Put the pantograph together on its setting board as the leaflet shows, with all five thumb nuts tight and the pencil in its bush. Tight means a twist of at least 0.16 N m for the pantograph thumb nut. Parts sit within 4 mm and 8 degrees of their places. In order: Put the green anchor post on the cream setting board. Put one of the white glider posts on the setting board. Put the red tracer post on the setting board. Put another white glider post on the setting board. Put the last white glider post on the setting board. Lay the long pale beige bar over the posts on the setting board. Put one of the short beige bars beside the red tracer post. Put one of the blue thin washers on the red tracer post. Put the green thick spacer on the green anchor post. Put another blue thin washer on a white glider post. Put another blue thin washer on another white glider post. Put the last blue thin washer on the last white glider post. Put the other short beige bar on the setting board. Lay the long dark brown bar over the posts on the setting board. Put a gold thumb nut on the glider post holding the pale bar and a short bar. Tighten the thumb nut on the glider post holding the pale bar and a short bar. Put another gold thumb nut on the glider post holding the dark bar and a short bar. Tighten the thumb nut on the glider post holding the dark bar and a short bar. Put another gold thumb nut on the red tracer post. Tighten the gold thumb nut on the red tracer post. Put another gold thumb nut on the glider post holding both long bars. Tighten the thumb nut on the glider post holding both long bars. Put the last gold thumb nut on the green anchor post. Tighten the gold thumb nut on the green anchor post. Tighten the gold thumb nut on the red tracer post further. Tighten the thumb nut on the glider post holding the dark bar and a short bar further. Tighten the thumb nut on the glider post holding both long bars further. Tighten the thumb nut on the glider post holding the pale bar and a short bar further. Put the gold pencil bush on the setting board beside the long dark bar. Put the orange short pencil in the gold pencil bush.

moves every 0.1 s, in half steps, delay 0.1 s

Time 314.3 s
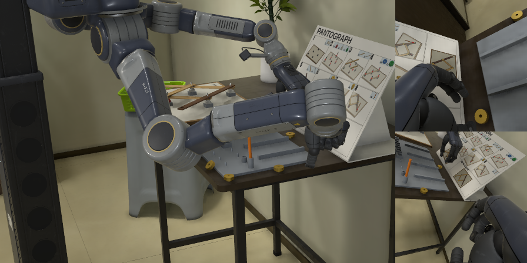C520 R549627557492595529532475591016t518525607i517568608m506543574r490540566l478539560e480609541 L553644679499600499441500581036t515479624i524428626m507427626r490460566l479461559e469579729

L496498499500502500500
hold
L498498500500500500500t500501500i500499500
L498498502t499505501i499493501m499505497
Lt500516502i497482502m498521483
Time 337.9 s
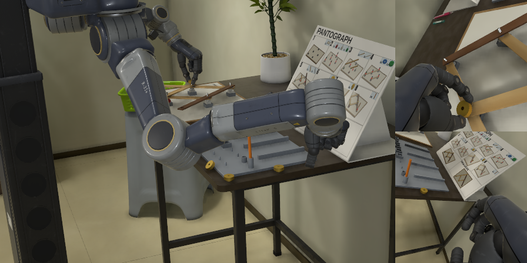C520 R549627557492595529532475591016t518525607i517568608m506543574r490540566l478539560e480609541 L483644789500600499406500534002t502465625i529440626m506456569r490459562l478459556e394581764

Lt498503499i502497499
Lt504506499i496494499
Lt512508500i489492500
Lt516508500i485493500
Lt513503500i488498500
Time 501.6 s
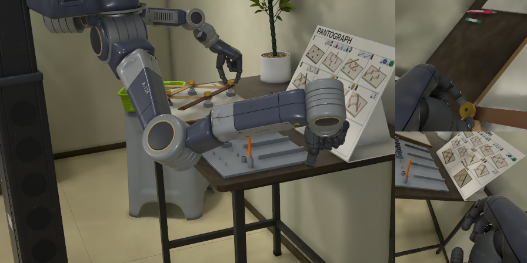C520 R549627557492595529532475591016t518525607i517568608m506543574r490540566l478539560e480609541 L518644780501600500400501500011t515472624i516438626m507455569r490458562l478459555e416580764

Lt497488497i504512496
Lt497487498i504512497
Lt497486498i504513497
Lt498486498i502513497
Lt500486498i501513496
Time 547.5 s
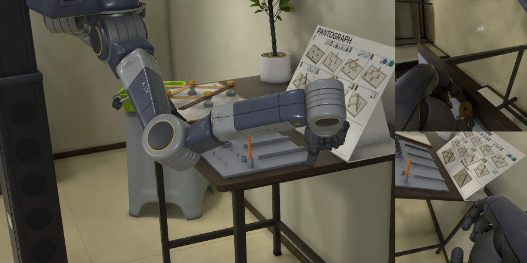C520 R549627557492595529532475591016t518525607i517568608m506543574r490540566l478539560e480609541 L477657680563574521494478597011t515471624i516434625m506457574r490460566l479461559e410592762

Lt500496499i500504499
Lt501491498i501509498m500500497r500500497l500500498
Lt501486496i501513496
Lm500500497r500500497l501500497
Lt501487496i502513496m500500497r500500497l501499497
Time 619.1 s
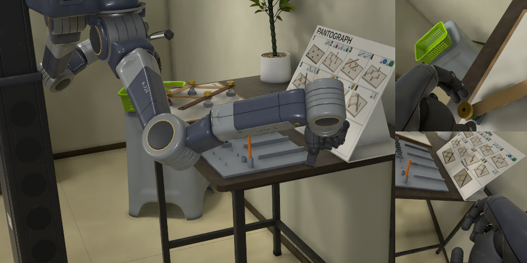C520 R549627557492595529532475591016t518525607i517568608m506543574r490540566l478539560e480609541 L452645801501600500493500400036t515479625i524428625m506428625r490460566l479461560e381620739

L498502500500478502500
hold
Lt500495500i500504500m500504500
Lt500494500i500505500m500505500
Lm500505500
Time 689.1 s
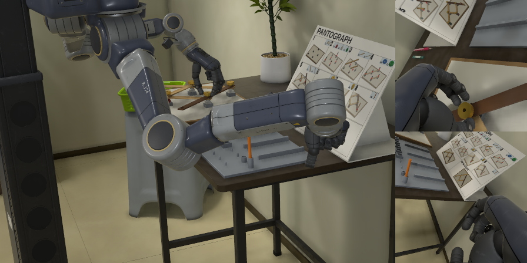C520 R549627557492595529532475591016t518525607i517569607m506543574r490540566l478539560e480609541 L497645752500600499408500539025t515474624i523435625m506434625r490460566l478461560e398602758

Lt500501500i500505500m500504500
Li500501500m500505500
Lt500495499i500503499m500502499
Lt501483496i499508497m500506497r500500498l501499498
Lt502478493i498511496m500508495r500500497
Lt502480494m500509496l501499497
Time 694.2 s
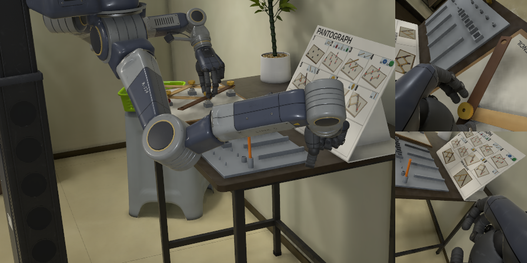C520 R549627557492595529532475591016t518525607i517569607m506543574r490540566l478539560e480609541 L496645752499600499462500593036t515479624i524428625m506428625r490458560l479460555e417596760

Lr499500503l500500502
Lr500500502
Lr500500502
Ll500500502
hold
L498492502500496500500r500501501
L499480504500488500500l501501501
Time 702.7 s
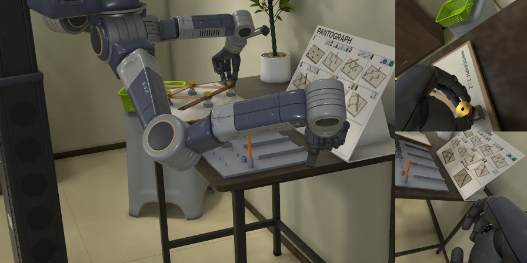C520 R549627557492595529532475591016t518525607i517569607m506543574r490540566l478539560e480609541 L517645782501600501549501413016t515469624i524439625m506437625r490459557l478459552e451592745

Lr500499499
L496498501500512500500r500498499
L496498501500534500500e467506524
L496498501500548500500
L494498501500552500500
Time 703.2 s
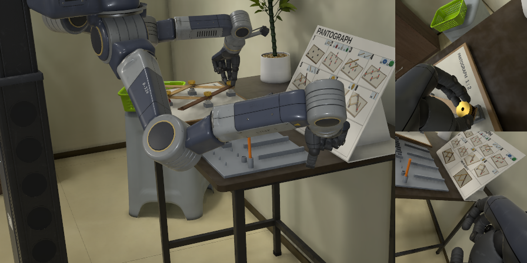C520 R549628557492595529532475591016t518525607i517569607m506543574r490540566l478539560e480609541 L517645782501600501539501408016t515469624i524438626m506437625r490457556l478458551e447593748

L496500501500554500500
L496500501500554500500
L496498501500554500500e449504523
L498498502500554500500
L498498502500554500500
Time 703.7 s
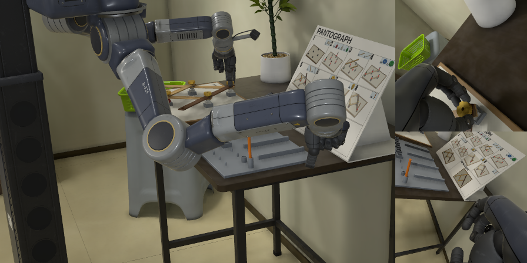C520 R549627557492595529532475591016t518525607i517569607m506543574r490540566l478539560e480609541 L517645782501600501491501400016t515468624i524438626m507437625r490456556l478458551e433596754

L498498502500554500500
L497498504500554500500e457498514
L498498502500554500500
L498498502500554498500
L498498502500554498500
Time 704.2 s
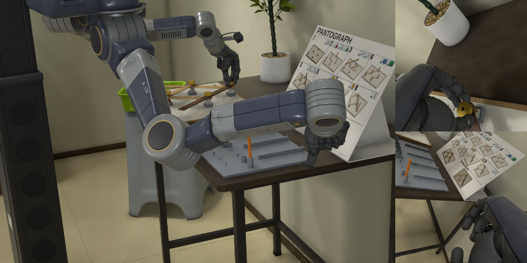C520 R549627557492595529532475591016t518525607i518569607m506543574r490540566l478539560e480609541 L517645781501600500448500414016t516468624i524438626m506437625r490456556l478458551e421597758

L497498504500554500500e472492509
L499498504500554500500
L498498502500554498500
L498498502500554498500
L498498502500554498500
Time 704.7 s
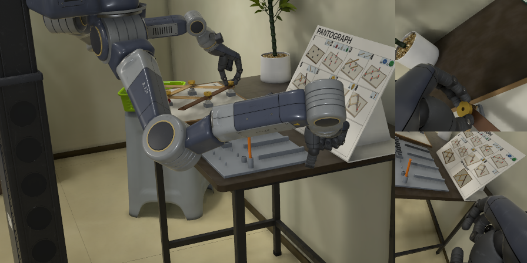C520 R549627557492595529532475591016t518525607i518569607m506543574r490540566l478539560e480609541 L517645780500600499411500454016t516468624i524438626m506437625r490456556l478458551e414596760

L500498502500554498500
L500498502500554500500e516494499
L500498502500554500500
L500498502500554500500
L498498502500554500500
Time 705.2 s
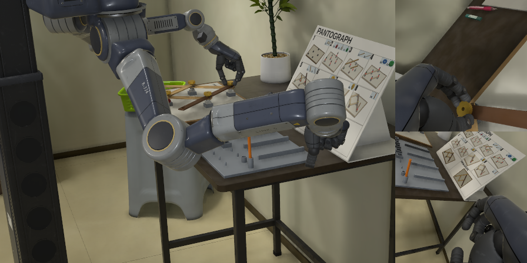C520 R549627557492595529532475591016t518525607i517569607m506543574r490540566l478539560e480609541 L516645780500600499400500502016t516468625i524438626m506437625r490456556l478458551e417596760

L498498502500554500500
L500498502500554498500
L500498500500542498500
L500498500500520500500t501471488
L500498500500506500500
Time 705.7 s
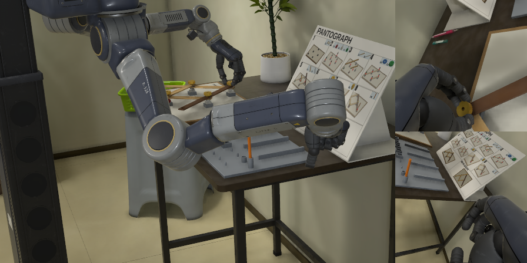C520 R549627557492595529532475591016t518525607i517569607m506543574r490540566l478539560e480609541 L516645780500600500412500547016t516468625i524438626m506437625r490456556l478458551e428593758

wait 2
Lt500485495i499508497m499507497
Lt501500500i500501500m500501500
Lt500501500i500498500m500498500
Lt500502500i499497500m501497500
Lt499503500i499496500m500496500
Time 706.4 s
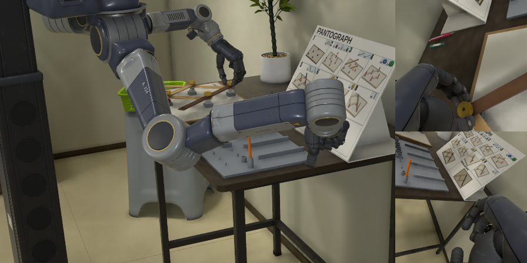C520 R549627557492595529532475591016t518525607i517569607m506543574r490540566l478539560e480609541 L516645780500600500413500549020t516471625i524436626m506436625r490456556l478458551e429592758

Lt499508499i500492499m500492500r500501502l500501501
Lt499509499i500492499r500503504l501503503
Lt499506500i500494500m500496501r500502507l500502505
Lt500502500i500498500m500499500r500501505
Lt500499500r500500502l500500502
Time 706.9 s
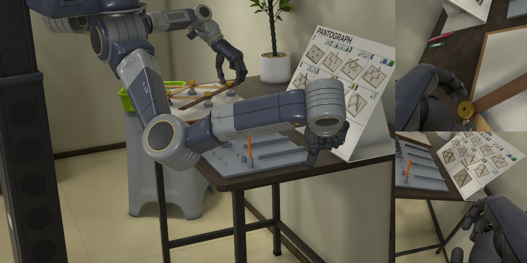C520 R549627557492595529532475591016t518525607i517569607m506543574r490540566l478539560e480609541 L516645780500600500413500549037t515480624i524428625m506428625r490459559l479461554e429592758

L496500501500480500500r500500502l500499503e477504506
L496500501500444500500
L496500499500420500500r500500502
L498498498500416498500r500500502l501500501
L499498496500416498500e465528493
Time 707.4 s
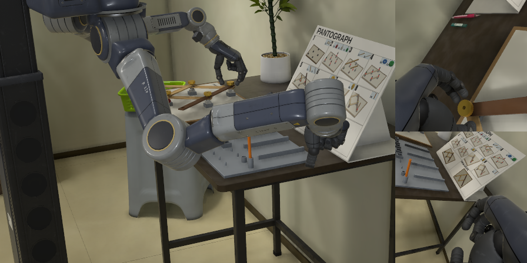C520 R549627557492595529532475591016t518525607i517569607m506543574r490540566l478539560e480609541 L516645780499600500400499508036t515479624i524428625m506428625r490459564l478460558e419595759

L501498496498414498500e492554476
L500498500498412498500r500501501l500501501e517568463
L498500502500406500500
L498500502500402502500
L498500500500400500500
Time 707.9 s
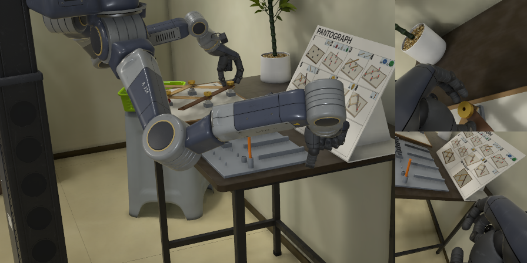C520 R549627557492595529532475591016t518525607i517569607m506543574r490540566l478539560e480609541 L517645781501600500427501432036t515479624i524428625m506428625r490460566l478461559e417607754

L498500500500400500500
L498500502500400502500
L498500502500400502500e595470473
L496502499500400502500
L496500497500400502500
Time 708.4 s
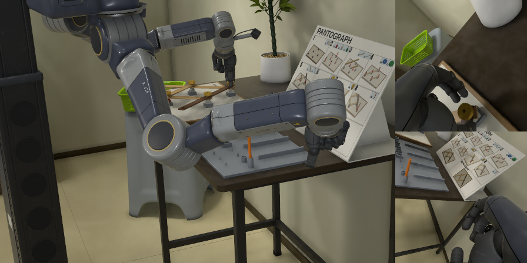C520 R549627557492595529532475591016t518525607i517569607m506543574r490540566l478539560e480609541 L517645783502600501510501401036t515479624i524428625m506428625r490460566l478461560e437605748

L495500495500430502500
L495498495500470502500
hold
Lt500499500i500501500m500501500
Lt500496500i500504500m500504500
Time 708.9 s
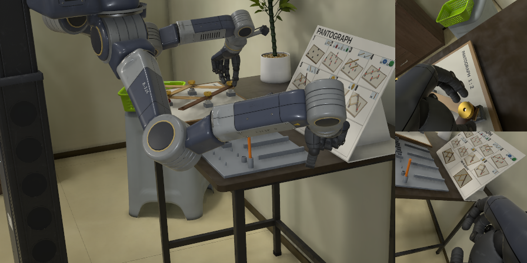C520 R549627557492595529532475591016t518525607i517569607m506543574r490540566l478539560e480609541 L516645782501600501549501413036t515479624i524428625m506428625r490460566l478461560e451599741

hold
Lt500496500i500504500m500504500
Lt500496500i500504500m500504500
L498500502i500504500m500504500
Lt500497500i500504500m500504500
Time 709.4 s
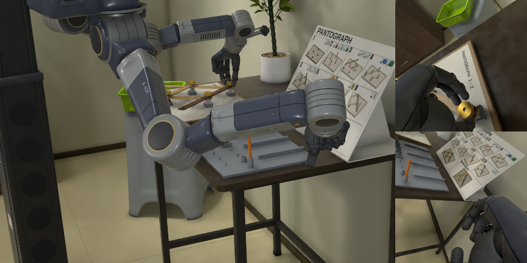C520 R549627557492595529532475591016t518525607i517569607m506543574r490540566l478539560e480609541 L516645782501600501549501413025t515473624i524433625m506433625r490460566l478461560e452599741

Lt500496500i500504500m500504500
Lt500501500i500504500m500504500
Li500502500m500504500
Lt500492498i499503499m500502499
Lt502479494i499506498m499506497r500500497l501499498
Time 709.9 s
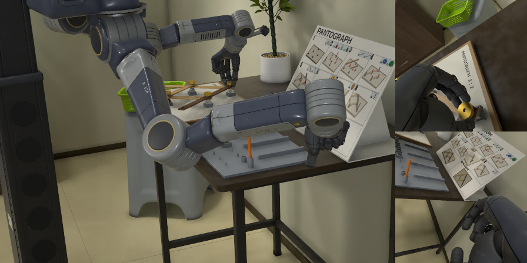C520 R549627557492595529532475591016t518525607i517569607m506543574r490540566l478539560e480609541 L516645783501600501549501413021t515474624i524438625m506438625r490460566l478461560e452599741

Lt503469489i498511496m499510495
Li498513495m499512494r500500497l501499497
Lt503472489i498515495m500513494r500500497l501500498
Lr500500497l500500498
Lr500500497l500500498
Lr500500497l500500498
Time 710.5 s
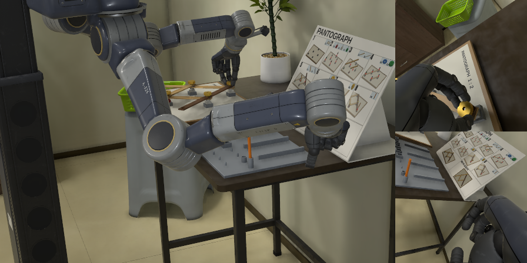C520 R549627557492595529532475591016t518525607i517569607m506543574r490540566l478539560e480609541 L516645782501600501549501413016t515469624i524438625m506438624r490460561l479460556e452599741

hold
L498498502500516500500r500499497l500499498
L498498502500538500500
L498500502500550500500e450522525
L498500502500552500500r499499499l500499498
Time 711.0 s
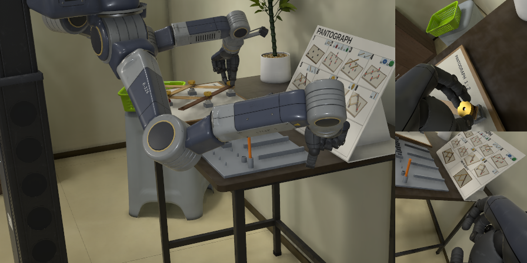C520 R549627557492595529532475591016t518525607i517569607m506543574r490540566l478539560e480609541 L516645782501600501537501407016t515469624i525438625m506438624r491459557l479459553e448601743

L498500502500552500500
L498498502500554500500
L498498502500554500500r500498499
L498500502500554500500e450510517
L498498502498554498500
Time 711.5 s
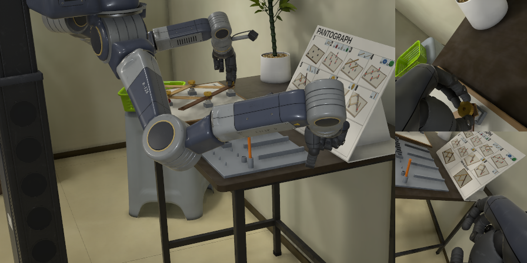C520 R549627557492595529532475591016t518525607i517569607m506543574r490540566l478539560e480609541 L517645782500600501488501401016t515469624i525438625m506439624r490458556l478458551e434607748

L498498502498552498500
L498500502500552500500
L498498502500552500500e463500511
L498498500500554500500
L498498500500554500500
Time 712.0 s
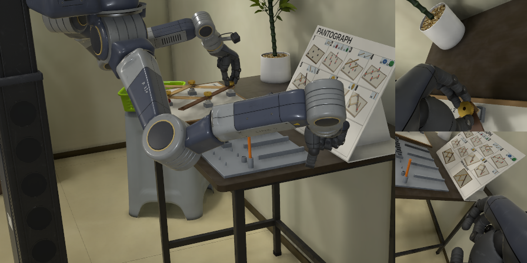C520 R549627557492595529532475591016t518525607i517569607m506543574r490540566l478539560e480609541 L517645781501600500438500421016t516469624i525438625m506439624r490457556l478458551e422608752

L498500502500552500500
L498498502500552498500
L498498500500554500500e486488512
L498498500500554500500
L498498500500554500500
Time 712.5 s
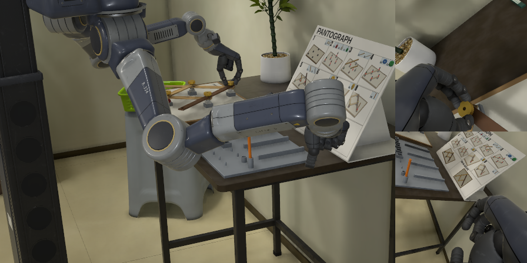C520 R549627557492595529532475591016t518525607i517569607m506543574r490540566l478539560e480609541 L517645781500600500408500461016t516469624i525438625m506439624r490457556l478458551e416607754

L498498500500552500500
L498498500500552500500
L498500500500554500500
L498500500500554500500
L496500499500554500500t503472489i496515494m499512495
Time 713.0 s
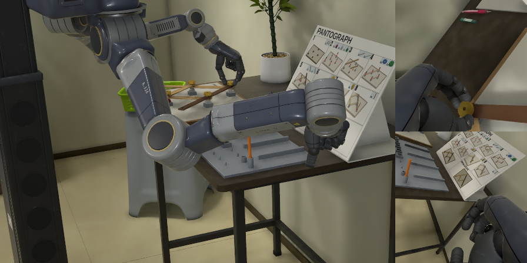C520 R549627557492595529532475591016t518525607i517569607m506543574r490540566l478539560e480609541 L517645780500600500400500504016t516469624i525438625m506439624r490457556l478458551e419604756

L496498499500554500500
L498498500500552500500
L498498500500538500500
hold
hold
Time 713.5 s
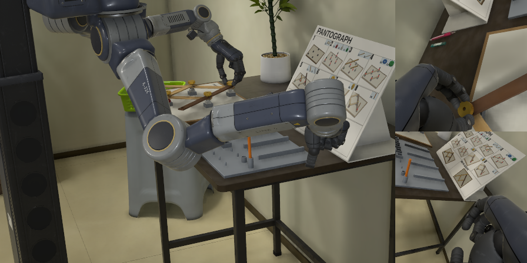C520 R549627557492595529532475591016t518525607i517569607m506543574r490540566l478539560e480609541 L516645780500600499413501549016t516469624i523437625m505439624r490457556l478458551e430597756

hold
Lt501475491i499515495m500510496
Lt500488497i500507498m500504498
Lt500501500i500499500m500499500
Lt500502500i499498500m500498500
Lt500503500i499497500m500497500
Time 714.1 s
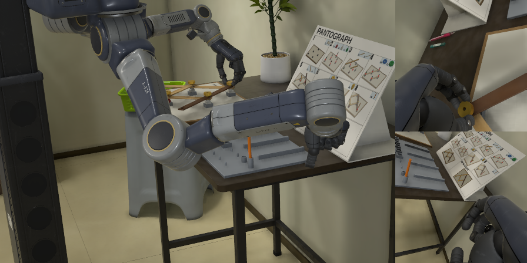C520 R549627557492595529532475591016t518525607i517569607m506543574r490540566l478539560e480609541 L516645780500600499413500549018t516470624i524437625m505438625r490457556l478458551e431597756

Lt500503500i499496500m500497500
Lt500508500i500492500m500491500r500501502l500501501
Lt499506500i501494500m501492500r500502506l501502505
Lr500501504l500501504
Lr500503504l500501503
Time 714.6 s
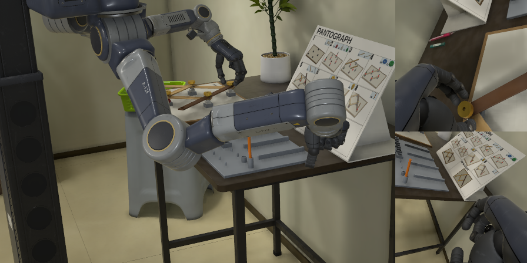C520 R549627557492595529532475591016t518525607i517569607m506543574r490540566l478539560e480609541 L516645780500600499413500549030t516476624i523430625m505432625r490457557l478459551e431597756

Lr500502504l500500502
L498500502500474500500e473510505
L498500502500436500500
L496500497500416500500r500500502l500500502e436552492
L497498495500410498500e460566472
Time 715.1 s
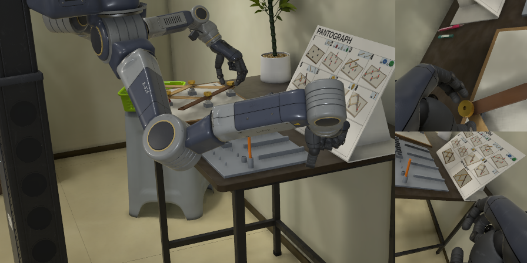C520 R549627557492595529532475591016t518525607i517569607m506543574r490540566l478539560e480609541 L516645780499600500407500536036t515479624i524428625m506428625r490461564l478460556e424600756

L498498498500406498500
L500498502500404500500r500499501l501500501
L500500500500404500500l501501502
L500500500500402500500l501500501
L498500500500402500500l500500501
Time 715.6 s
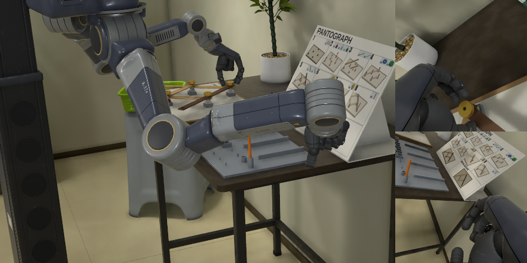C520 R549627557492595529532475591016t518525607i517569607m506543574r490540566l478539560e480609541 L517645781501600500416500445036t515479624i524428625m506428625r490460566l479460559e419611750

L498500500500400500500
L498500500500400500500
L500500502500400502500e589468480
L498500502500400502500
L498498500500400502500
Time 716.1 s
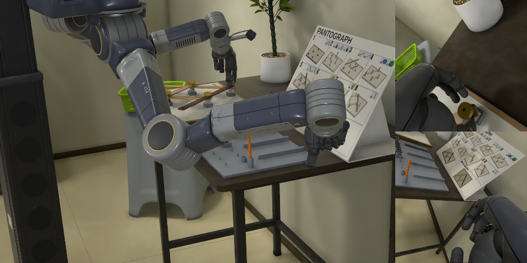C520 R549627557492595529532475591016t518525607i517569607m506543574r490540566l478539560e480609541 L517645782502600500484501401036t515479624i524428625m506428625r490460566l479460560e436610745

L497498495500416502500
L497498495500454502500
hold
hold
Lt500495500i500505500m500504501
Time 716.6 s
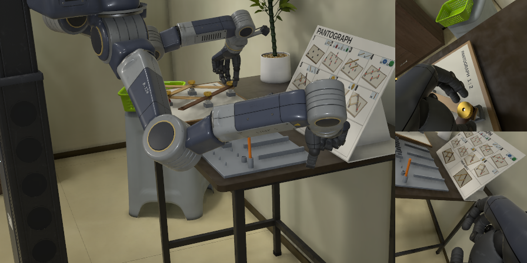C520 R549627557492595529532475591016t518525607i517569607m506543574r490540566l478539560e480609541 L517645782501600501549501413036t515479624i524428625m506428625r490460566l479460560e453601739

L498500502500500500500
L498500500i500505500m500504500
Lt500496500i500505500m500506500
Lt499496500i500505500
Li500505500m500505500
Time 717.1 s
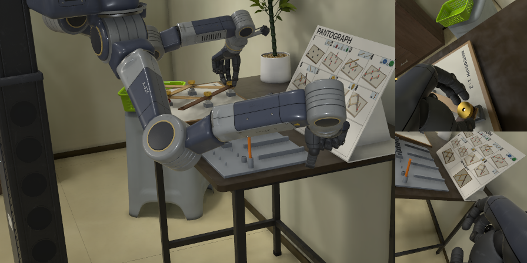C520 R549627557492595529532475591016t518525607i517569607m506543574r490540566l478539560e480609541 L517645782501600501549501413027t516474624i524433625m506432625r490460566l479460560e453601739

Lt500496500i500505500m500505500
Lt500501500i500501500m500506500
Lt501492498i499504498m500504498l500500499
Lt502480494i498509497m500508496r500500497l500500498
Lt502474491i498512496m500510494l501500497
Lt501479493i499510497m500509496r500500497
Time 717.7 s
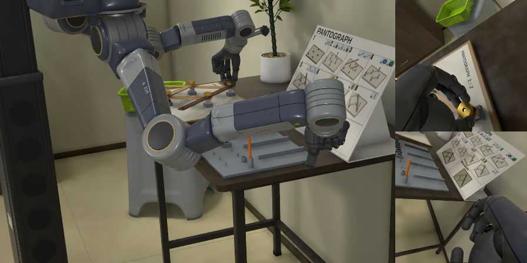C520 R549627557492595529532475591016t518525607i517569607m506543574r490540566l478539560e480609541 L516645782501600501549501413017t516470624i523438625m506438625r490460565l478460558e453601739

Li499511497m500510496r500500497l501499498
L496498501500508500500r500500497l500500498
L496498501500528500500r500500497l500500498
L498498502500546500500t501480493r500500497l500500498e455524522
L498500502500554500500
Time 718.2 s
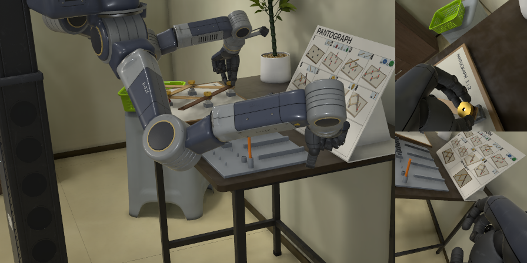C520 R549627557492595529532475591016t518525607i517569607m506543574r490540566l478539560e480609541 L517645782501600501541501409017t516470624i525439626m507438625r490460561l479460555e450603740

L496500501500554500500r500499497l500499498
L498498502500552500500t501478492i497511496m499511495l500499498
L498498502500552500500t501476492l500499498
L498498502498552498500t501475491i497512496m499512495r499499499l500499498e452514517
L496498501498552498500t502472489i498514495m500513494
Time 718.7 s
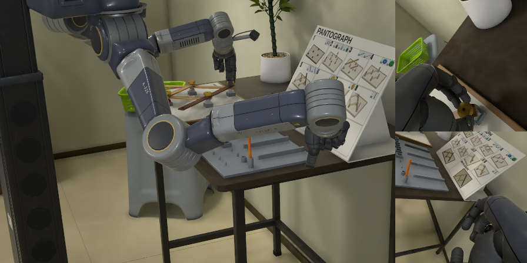C520 R549627557492595529532475591016t518525607i517569607m506543574r490540566l478539560e480609541 L517645782501600501487501401016t516470624i524438626m506438625r490459557l478459552e436610745

L496498501500554500500t502471488i498515494r499499499
L498500502500554500500r500498499
L498500502500552500500m499513494
L498498502500552500500
L498498502500554500500e469496513
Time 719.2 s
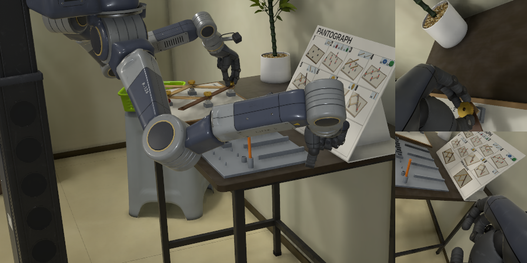C520 R549627557492595529532475591016t518525607i517569607m506543574r490540566l478539560e480609541 L517645781501600500445501416016t517470624i524439625m507439625r490457556l478458551e425613748

L498498502500554500500
L498498502500552500500
L498498502498552500500t499472489
L498498502498554500500
L498498502500554498500
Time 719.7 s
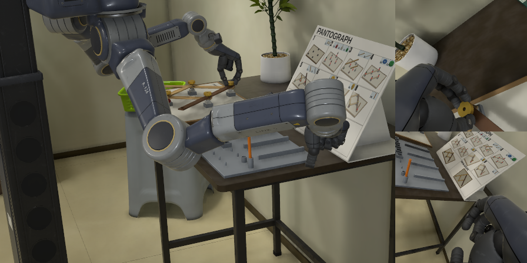C520 R549627557492595529532475591016t518525607i517569607m506543574r490540566l478539560e480609541 L517645781500600500410500457016t518469624i524438625m506439625r490457556l478458551e419612750

L498498502500554498500
L498498500500554500500e512476514
L498498500500554500500
L498498500500548500500t497472488
L496498497500534500500
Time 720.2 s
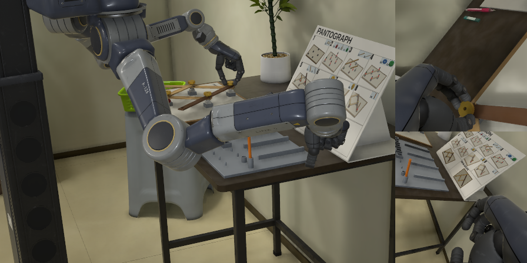C520 R549627557492595529532475591016t518525607i517569607m506543574r490540566l478539560e480609541 L517645780501600500400501505016t518469624i524437625m506440625r490457556l478458551e420607753

L496500497500524500500
L496500499500520500500
L498498500500494500500
hold
hold
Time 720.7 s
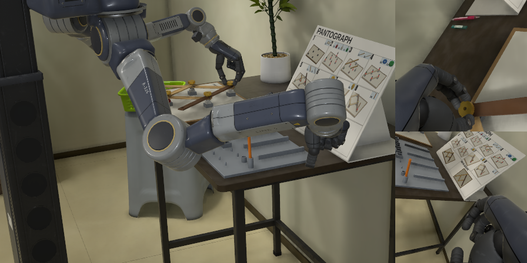C520 R549627557492595529532475591016t518525607i517569607m506543574r490540566l478539560e480609541 L517645780501600499401501515015t516469624i524438625m506440625r490457556l478458551e423605754

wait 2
Lt498481494i498511497m500507497
Lt500496499i500503499m500502499
Lt500501500i500499500m500499500
Lt500502500i500498500m500498500
Lt499503500i500496500m500497500
Lt499504500i500495500m500494500r500501501l500500501
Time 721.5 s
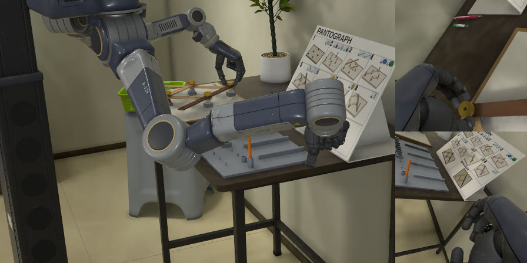C520 R549627557492595529532475591016t518525607i517569607m506543574r490540566l478539560e480609541 L517645780501600500401501515020t516472624i525435626m506438625r490457556l478458551e423605754

Lt499508500i499492500m500489500r500502503l500502504
Lt499506500i499494500m500491500r500503505l500501503
Lm500495500r500502506l501502505
Lt500501500l501500503
Ll500500503
